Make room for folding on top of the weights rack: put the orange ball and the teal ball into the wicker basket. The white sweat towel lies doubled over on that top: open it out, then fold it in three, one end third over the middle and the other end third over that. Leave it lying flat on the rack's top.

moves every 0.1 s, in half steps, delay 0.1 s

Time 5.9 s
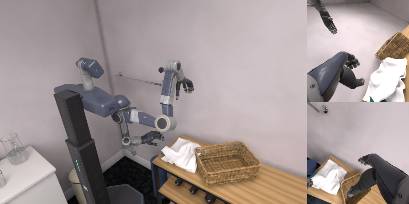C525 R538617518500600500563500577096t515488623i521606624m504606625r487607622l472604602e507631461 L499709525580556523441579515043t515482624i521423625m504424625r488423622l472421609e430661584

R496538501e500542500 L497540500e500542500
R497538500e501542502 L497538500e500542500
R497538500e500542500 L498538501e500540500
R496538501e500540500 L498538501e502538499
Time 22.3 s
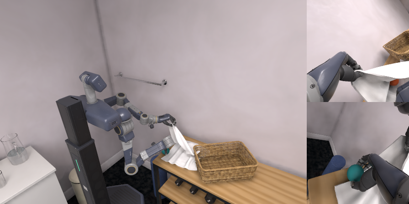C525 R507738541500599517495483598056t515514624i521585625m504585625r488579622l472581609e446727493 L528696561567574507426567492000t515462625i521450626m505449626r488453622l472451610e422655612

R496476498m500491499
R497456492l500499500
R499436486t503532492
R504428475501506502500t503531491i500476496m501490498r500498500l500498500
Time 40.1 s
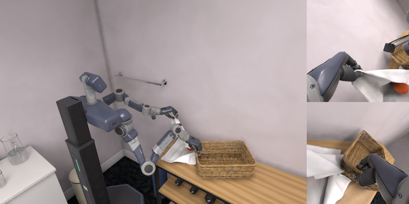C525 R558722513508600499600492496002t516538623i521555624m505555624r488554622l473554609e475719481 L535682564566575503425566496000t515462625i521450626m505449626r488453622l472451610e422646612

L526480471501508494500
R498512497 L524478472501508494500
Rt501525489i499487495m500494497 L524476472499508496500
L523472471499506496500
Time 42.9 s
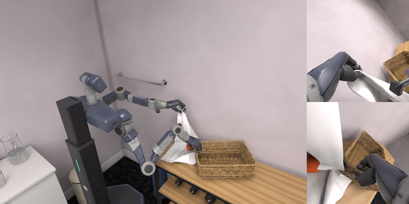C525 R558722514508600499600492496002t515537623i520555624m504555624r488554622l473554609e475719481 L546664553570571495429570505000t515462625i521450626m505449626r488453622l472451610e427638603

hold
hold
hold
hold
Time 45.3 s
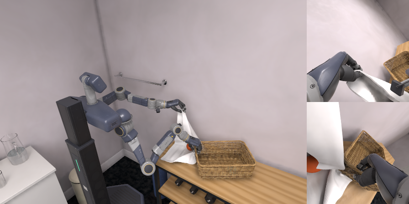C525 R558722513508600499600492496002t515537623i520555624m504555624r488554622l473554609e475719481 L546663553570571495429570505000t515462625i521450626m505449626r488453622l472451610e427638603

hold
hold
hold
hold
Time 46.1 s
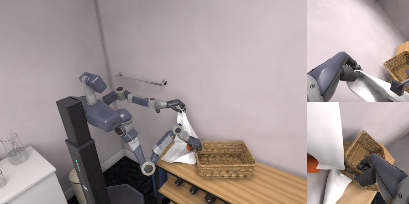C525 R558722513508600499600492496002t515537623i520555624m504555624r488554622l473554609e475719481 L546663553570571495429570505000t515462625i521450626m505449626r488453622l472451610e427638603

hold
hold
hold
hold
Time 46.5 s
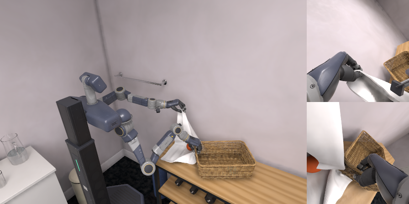C525 R558722514508600499600492496002t515537623i519555624m504555624r488554622l473554609e475719481 L546663553570571495429570505000t515462625i521450626m505449626r488453622l472451610e427638603

hold
hold
hold
hold
hold
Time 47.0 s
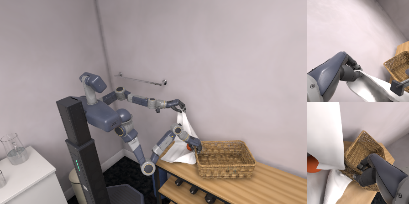C525 R558722514508600499600492496002t515537623i519555624m504555624r488554622l473554609e475719481 L546663553570571495429570505000t515462625i521450626m505449626r488453622l472451610e427638603

hold
hold
hold
hold
hold
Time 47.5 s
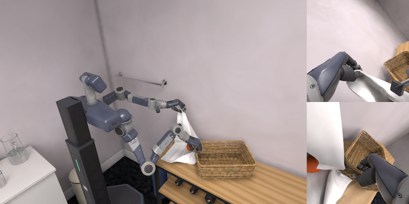C525 R558722514508600499600492496002t515537623i519555624m504555624r488554622l473554609e475719481 L546663553570571495429570505000t515462625i521450626m505449626r488453622l472451610e427638603

hold
hold
hold
hold
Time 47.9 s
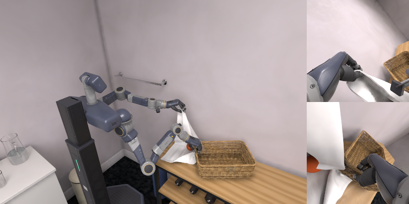C525 R558722514508600499600492496002t515537623i519555624m504555624r488554622l473554609e475719481 L546663553570571495429570505000t515462625i521450626m505449626r488453622l472451610e427638603

hold
hold
hold
hold
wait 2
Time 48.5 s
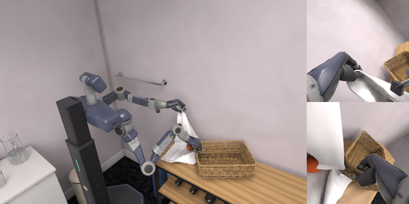C525 R558722514508600499600492496002t515537623i519555624m504555624r488554622l473554609e475719481 L546663553570571495429570505000t515462625i521450626m505449626r488453622l472451610e427638603

hold
hold
hold
hold
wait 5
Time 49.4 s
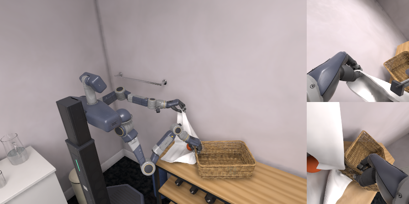C525 R558722514508600499600492496002t515537623i519555624m504555624r488554622l473554609e475719481 L546663553570571495429570505000t515462625i521450626m505449626r488453622l472451610e427638603

hold
hold
hold
hold
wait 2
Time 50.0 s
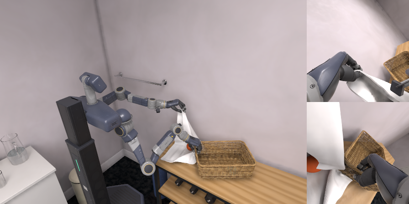C525 R558722514508600499600492496002t515537623i519555624m504555624r488554622l473554609e475719481 L546663553570571495429570505000t515462625i521450626m505449626r488453622l472451610e427638603

hold
hold
hold
hold
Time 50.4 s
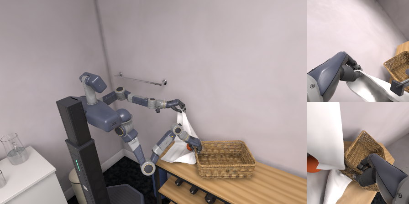C525 R558722514508600499600492496002t515537623i519555624m504555624r488554622l473554609e475719481 L546663553570571495429570505000t515462625i521450626m505449626r488453622l472451610e427638603

hold
hold
Rt499523490i501485493r500495498
hold
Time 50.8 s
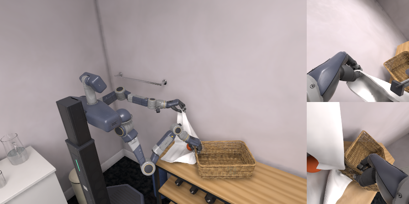C525 R558722514508600499600492496002t515537623i521554624m504555624r488554622l473554609e475719481 L546663553570571495429570505000t515462625i521450626m505449626r488453622l472451610e427638603

Ri500486494
Ri499488495
hold
R498512497
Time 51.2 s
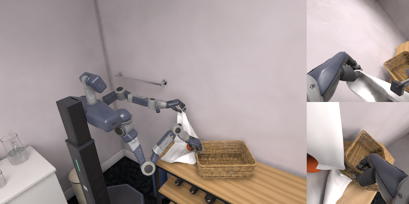C525 R558722513508600499600492496002t515537623i522554624m504555624r487554622l473554609e475719481 L546663553570571495429570505000t515462625i521450626m505449626r488453622l472451610e427638603

hold
hold
hold
hold
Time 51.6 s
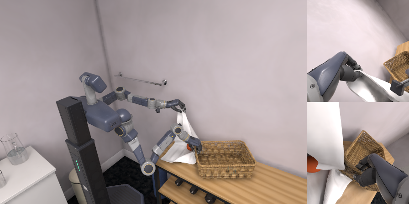C525 R558722513508600499600492496002t515537623i522554624m504555624r487554622l473554609e475719481 L546663553570571495429570505000t515462625i521450626m505449626r488453622l472451610e427638603

hold
hold
hold
L499494498
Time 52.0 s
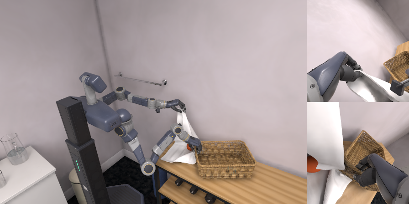C525 R558722513508600499600492496002t515537623i522554624m504555624r487554622l473554609e475719481 L546663553570571495429570505000t515462625i521450626m505449626r488453622l472451610e427638603

hold
L499492498502500499500
L497488500
L497486500
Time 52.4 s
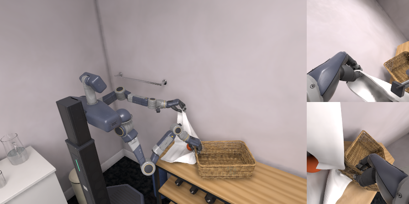C525 R558722513508600499600492496002t515537623i522554624m504555624r487554622l473554609e475719481 L546662553570571496429571505000t515462625i521450626m505449626r488453622l472451610e427637602

L497486500
L499486498499500498500
L499484498
L496482498
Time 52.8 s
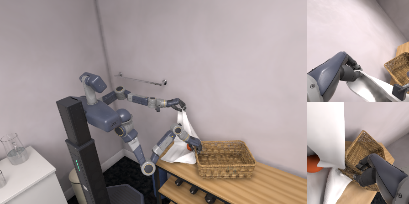C525 R558722513508600499600492496002t515537623i522554624m504555624r487554622l473554609e475719481 L547661552571571495430571505000t515462625i521450626m505449626r488453622l472451610e427636602

L496482498500500497500
L497482500
L496482501
L496480501e498484497
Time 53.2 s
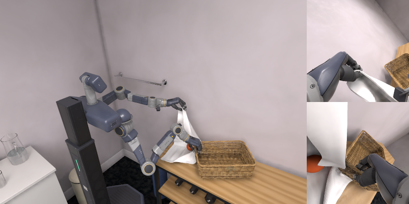C525 R558722513508600499600492496002t515537623i522554624m504555624r487554622l473554609e475719481 L547659552571570495430571505000t515462625i521450626m505449626r488453622l472451610e427636601

L497480500
L497478500
L497478502500500497500
L497476502
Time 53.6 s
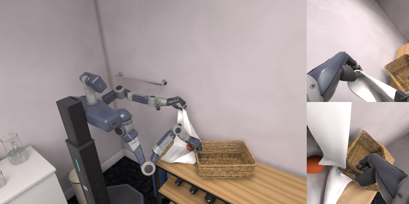C525 R558722513508600499600492496002t515537623i522554624m504555624r487554622l473554609e475719481 L547657551571570495430571505000t515462626i521450626m505449626r488453622l472451610e427634601

L497476502
L497476502
Rt500524490i498487494 L495478504
L496480505
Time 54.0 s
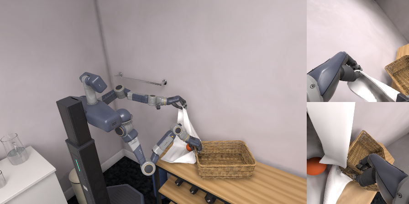C525 R558722513508600499600492496002t515537623i521554624m504555624r487554622l473554609e475719481 L547655550571570495430571505000t515462626i521450626m505449626r488453622l472451610e427633600

L496480505
hold
hold
hold
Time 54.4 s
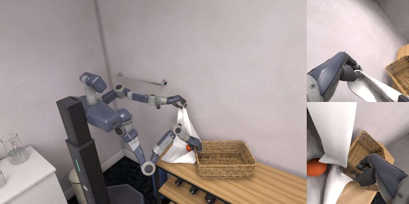C525 R558722513508600499600492496002t515537623i521554624m504554624r487554622l473554609e475719481 L547654551571570495430571505000t515462626i521450626m505449626r488453622l472451610e427632600

hold
hold
hold
L495490504
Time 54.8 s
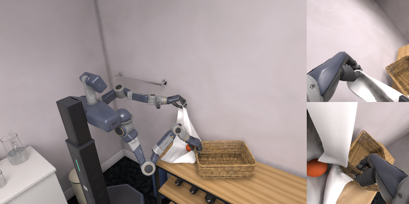C525 R558722514508600499600492496002t515537623i521554624m504554624r487554622l473554609e475719481 L547654551571570495430572505000t515462625i521450626m505449626r488453622l472451610e426632600

hold
hold
hold
hold
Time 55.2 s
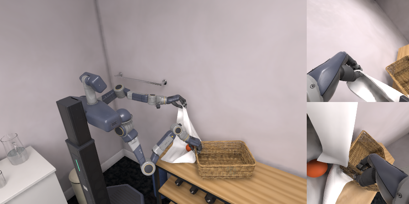C525 R558722513508600499600492496002t515537623i521554624m504554624r487554622l473554609e475719481 L547653551572570495430572505000t515462625i521450626m505449626r488453622l472451610e426632600

hold
hold
hold
hold
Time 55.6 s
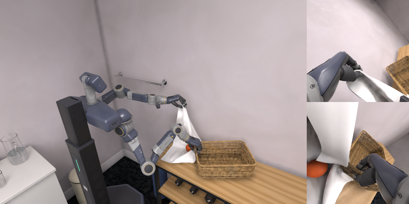C525 R558722513508600499600492496002t515537623i521554624m504554624r487554622l473554609e475719481 L547653551572570495431572505000t515462625i521450626m505449626r488453622l472451610e426632600

hold
hold
hold
hold
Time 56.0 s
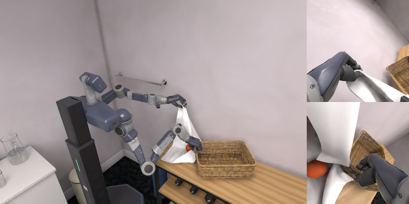C525 R558722513508600499600492496002t515537623i521554624m504554624r487554622l473554609e475719481 L547653551572570495431572505000t515462625i521450626m505449626r488453622l472451610e426632600

hold
hold
hold
hold
L497494500
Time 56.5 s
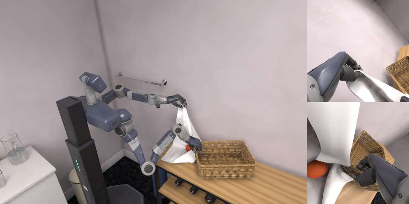C525 R558722513508600499600492496002t515537623i521554624m504554624r487554622l473554609e475719481 L547653551572570495431572505000t515462625i521450626m505449626r488453622l472451610e426632600

L497492500500500497500
L497492500
L497492500
L499488498
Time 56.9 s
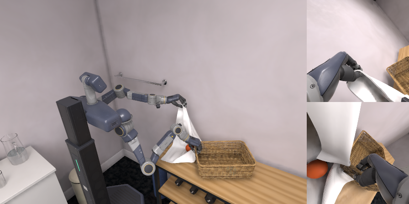C525 R558722513508600499600492496002t515537623i521554624m504554624r487554622l473554609e475719481 L547652551572569495431573505000t515462625i521450626m505449626r488453622l472451610e426632600

L499486496
L499490496
L499492496499500498500
L498490497
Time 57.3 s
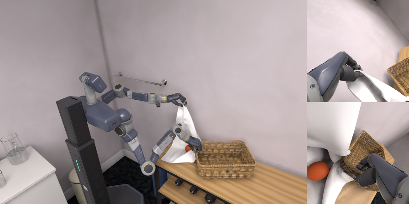C525 R558722513508600499600492496002t515537623i521554624m504554624r487554622l473554609e475719481 L548650551573568495432573505000t515462625i521450626m505449626r488453622l472451610e426631599

L498490497
L498488497
L499488498e498490494
L499488498
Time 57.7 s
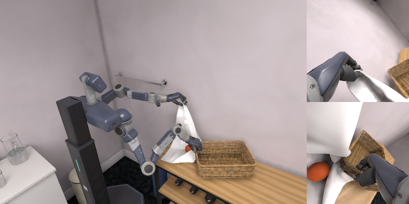C525 R558722513508600499600492496002t515537623i521554624m504554624r487554622l473554609e475719481 L548648550573568495432573505000t515462625i521450626m505449626r488453622l472451610e426630598

L499488498499500498500
L499488498
Rt501524489i499486494r501495497 L499490498
L499490498e504510502
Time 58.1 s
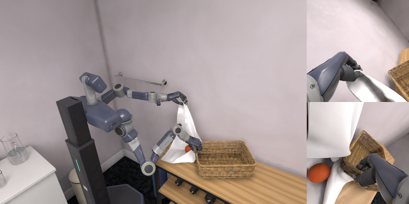C525 R558722513508600499600492496002t515537623i522554624m504554624r488554621l473554609e475719481 L549646550573568495432573505000t515462625i521450626m505449626r488453622l472451610e426629597

L497492500
Rt501524490i498487494m500496498r500496498
hold
hold
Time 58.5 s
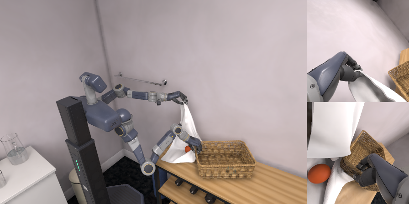C525 R558722513508600499600492496002t515537623i520554624m504554624r487554621l473554609e475719481 L549646550573568495432573504000t515462625i521450626m505449626r488453622l472451610e427631598

hold
hold
hold
hold
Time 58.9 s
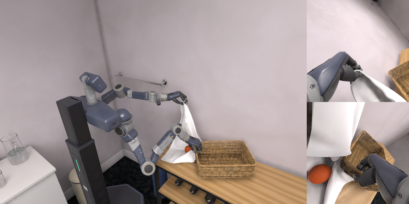C525 R558722514508600499600492496002t515537623i520554624m504554624r487554621l473554609e475719481 L549646550573568495432573504000t515462625i521450626m505449626r488453622l472451610e427631598

hold
hold
hold
hold
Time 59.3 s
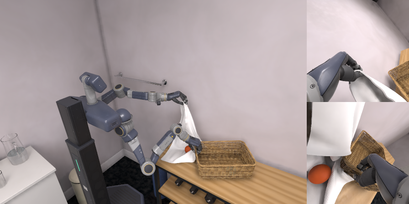C525 R558722514508600499600492496002t515537623i520554624m504554624r487554621l473554609e475719481 L549646550573568495432574505000t515462625i521450626m505449626r488453622l472451610e427631598

hold
hold
hold
L497494500
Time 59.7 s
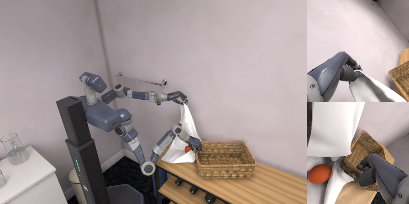C525 R558722514508600499600492496002t515537623i520554624m504554624r487554621l473554609e475719481 L549646550573568495432574505000t515462625i521450626m505449626r488453622l472451610e427631598

L496492501
L496490501500500497500
L498490501
Ri500486494r501497499 L498490501
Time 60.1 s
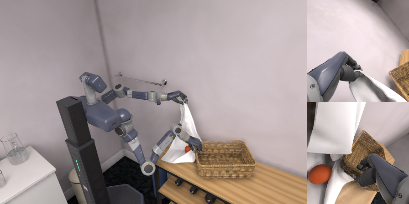C525 R558722514508600499600492496002t515537623i520554624m504554624r487554621l473554609e475719481 L549645550574567495433574505000t515462625i521450626m505449626r488453622l472451610e427631598

L497486500
L497488500
L500488500
L500488500
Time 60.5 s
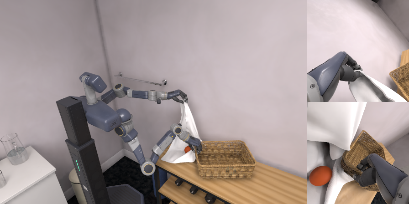C525 R558722514508600499600492496002t515537623i520554624m503555624r488554621l473554609e475719481 L549643550574567495433574505000t515462625i521450626m505449626r488453622l472451610e427629597

L498486501e503506500
L498488501
L498490501
L496490498e501506502
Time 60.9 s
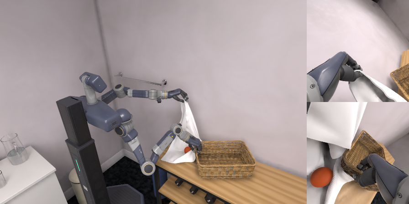C525 R558722514508600499600492496002t515537623i520554624m503555624r488554621l473554609e475719481 L550640551574567495433574505000t515462625i521450626m505449626r488453622l472451610e427630597

L496496498
L499500498502500499500
L499500498
hold
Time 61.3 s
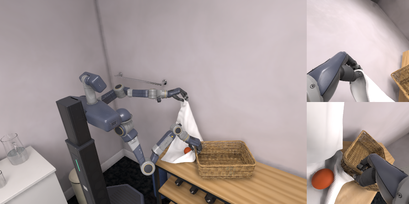C525 R558722513508600499600492496002t515537623i520554624m503555624r488554621l473554609e474719481 L550640551574567495434575505000t515462625i521450626m505449626r488453622l472451610e427631597

hold
hold
hold
L499500498
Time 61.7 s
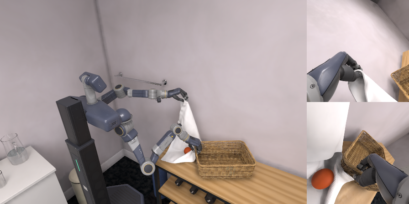C525 R558722513508600499600492496002t515537623i520554624m503555624r488554621l473554609e474719481 L550640551574567495434575505000t515462625i521450626m505449626r488453622l472451610e427631597

L499502498
hold
hold
L499498498
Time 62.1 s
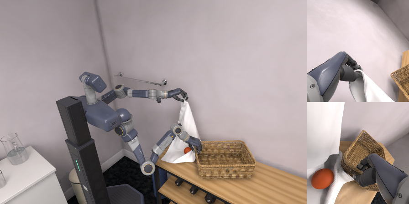C525 R558722513508600499600492496002t515537623i520554624m503555624r488554621l473554609e474719481 L550641551574567495434575505000t515462625i521450626m505449626r488453622l472451610e428631597

hold
hold
hold
hold
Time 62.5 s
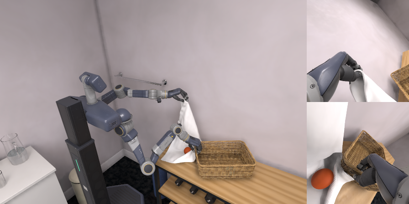C525 R558722513508600499600492496002t515537623i520554624m503555624r488554621l473554609e474719481 L550640550574567495434575505000t515462625i521450626m505449626r488453622l472451610e428631597

hold
hold
hold
hold
